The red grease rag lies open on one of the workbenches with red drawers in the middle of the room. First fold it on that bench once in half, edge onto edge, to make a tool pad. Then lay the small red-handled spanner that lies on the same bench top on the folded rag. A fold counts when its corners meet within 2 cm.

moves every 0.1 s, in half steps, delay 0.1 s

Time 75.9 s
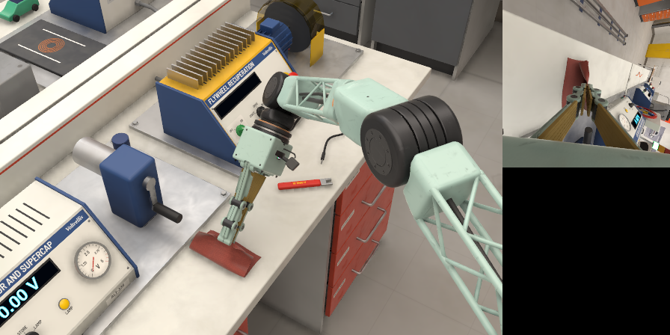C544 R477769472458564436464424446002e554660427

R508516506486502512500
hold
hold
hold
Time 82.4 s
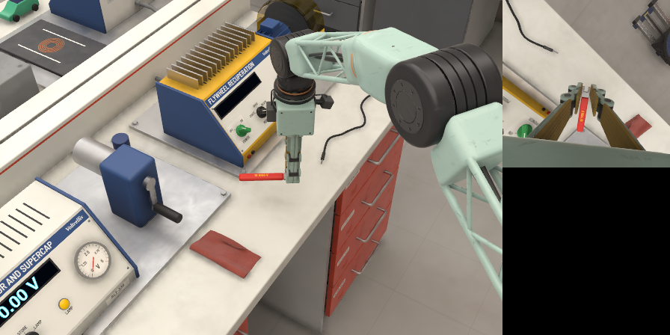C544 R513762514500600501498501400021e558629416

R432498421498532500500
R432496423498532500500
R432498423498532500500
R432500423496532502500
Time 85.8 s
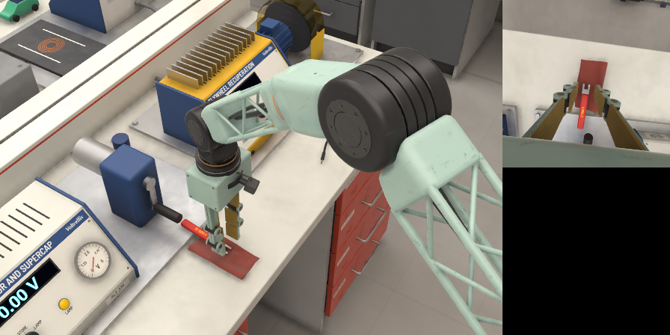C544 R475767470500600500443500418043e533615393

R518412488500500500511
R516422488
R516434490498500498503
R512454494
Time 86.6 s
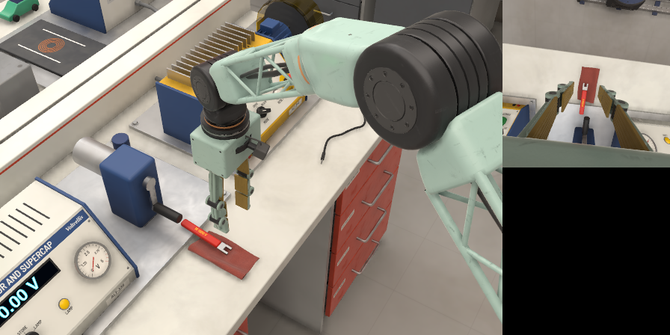C544 R480742467500600500443500418066e541599384

hold
R488518510502500502493
R474540519504502506481
R457564531506502510500
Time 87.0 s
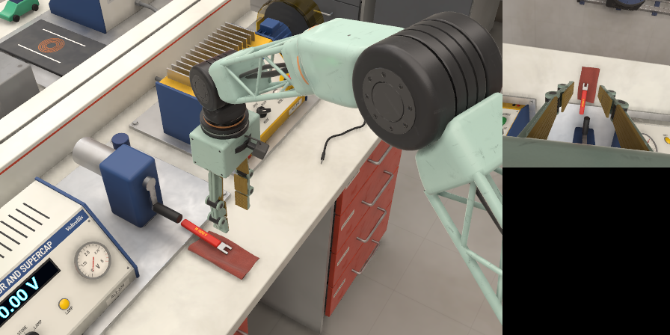C544 R479743468499600501443500418066e541600385

R449574537508500512476
R445578539510500512500
R449580535510500512500
R466572523508500510500
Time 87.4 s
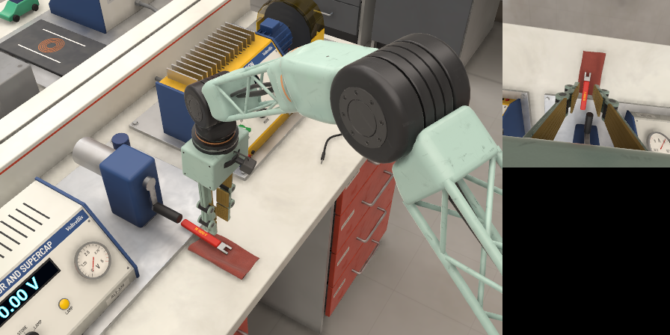C544 R469758475493600504443499418036e535611391

R482566514
R490550506
R494536504
R498516502504500502500
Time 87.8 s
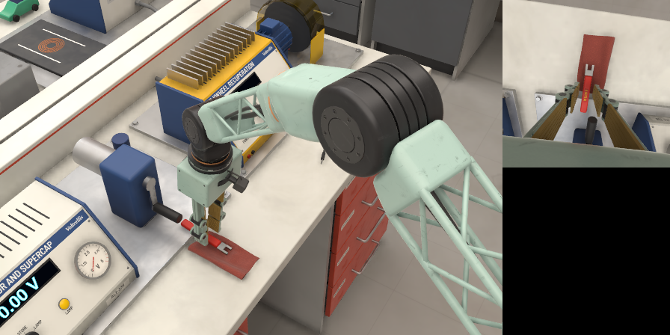C544 R464772478490599506443499418036e531620395

hold
hold
R500498500500500500472
hold
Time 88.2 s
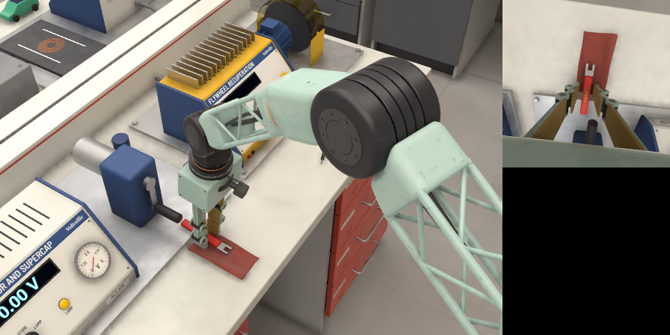C544 R464773478489599508443500418036e531621395

hold
hold
hold
hold
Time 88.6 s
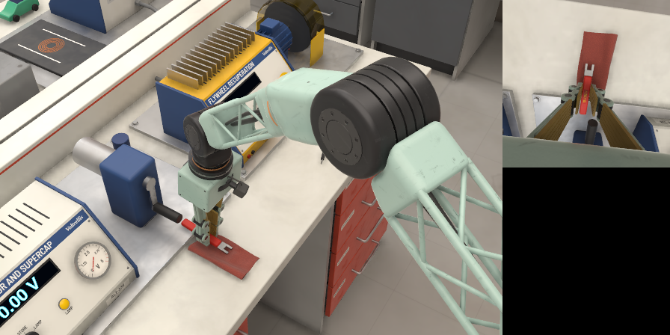C544 R464773478489599508443500418019e531621395

hold
hold
R508484494498500498500
R518468486496500494500
R537470471492500490500
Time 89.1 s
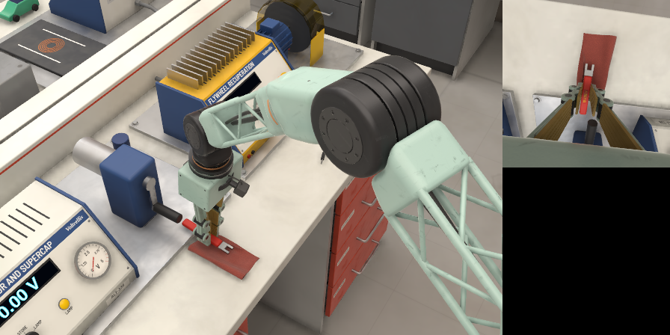C544 R465772478490599507443500418019e531620395

R551490461490500486500
R551514463490500486500
R539522473490500488500
R520526484
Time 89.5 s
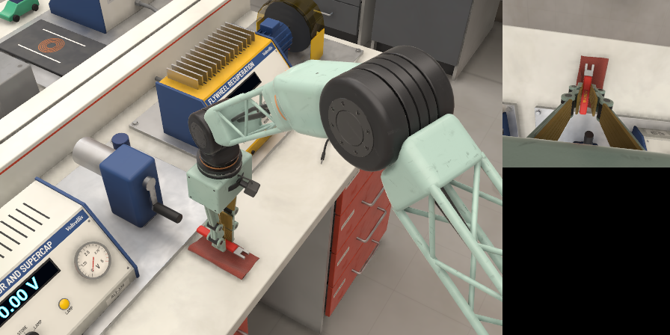C544 R474770471497600502443500418019e533615393

R508526494
R502516498
hold
hold
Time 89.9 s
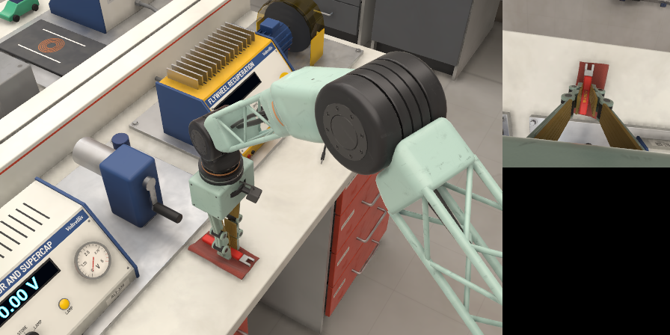C544 R476775469500600500443500418019e532618394

R500500500
hold
hold
R500500500500500500513
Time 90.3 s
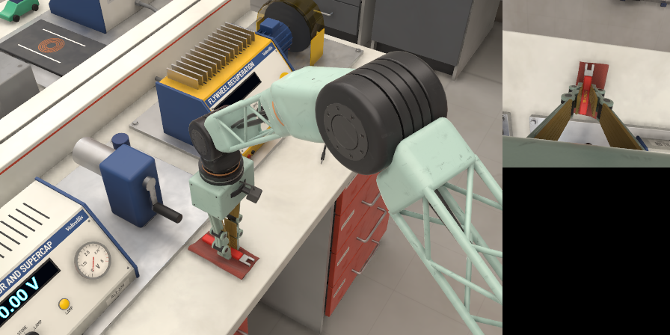C544 R476775469500600500443500418019e532618394

hold
hold
hold
hold
hold
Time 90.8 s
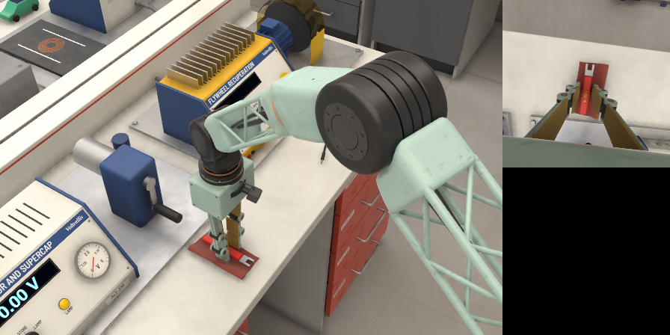C544 R476774469500600500443500418032e532618394

R500490500500500500503
R500472500
R502450500500500500507
R504432498
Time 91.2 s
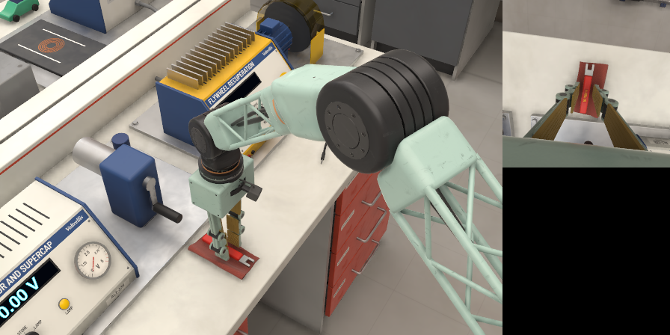C544 R476772469500600500443500418035e533617394

R510418492500500500512
R516410488
R518414488498500498512
R516426488
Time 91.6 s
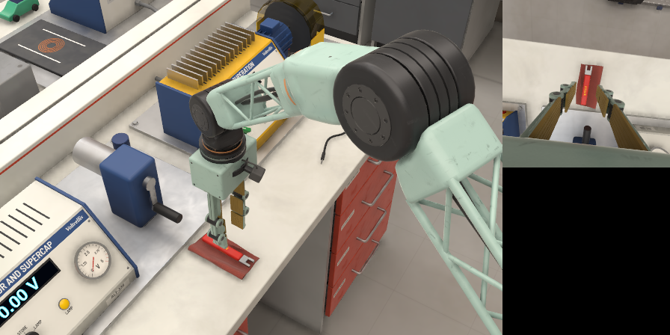C544 R478756468499600501443500418054e537606388

R512444490498500498503
R510462494
R506482498
R502494500
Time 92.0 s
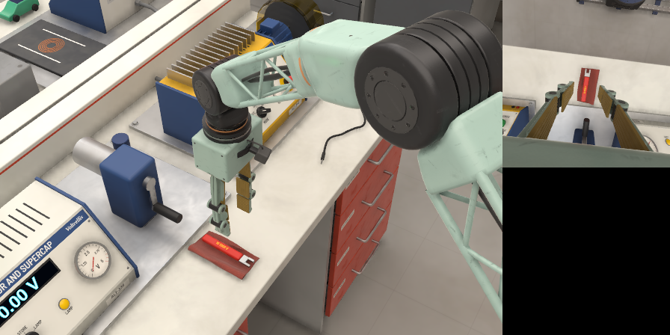C544 R481743466500600501443500418066e541598384

hold
hold
hold
hold
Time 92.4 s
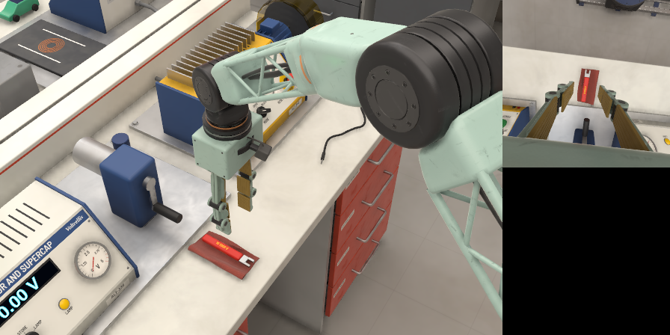C544 R481742466500600500443500418066e542598384

hold
hold
hold
hold
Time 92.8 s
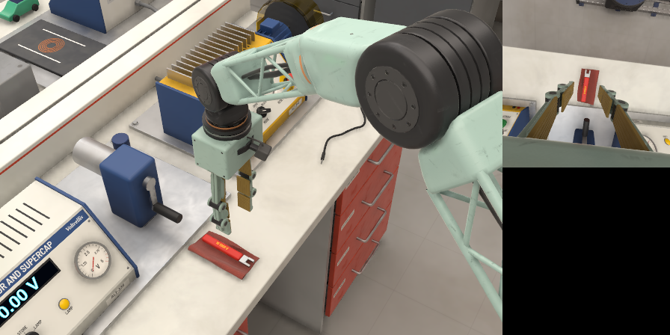C544 R481742466500600500443500418066e542598384

hold
hold
hold
hold
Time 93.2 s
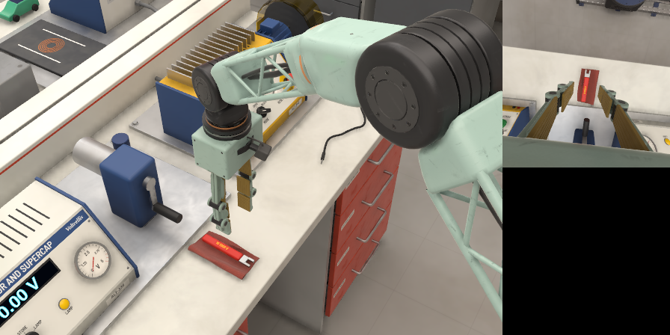C544 R481742466500600500443500418066e542598384

done
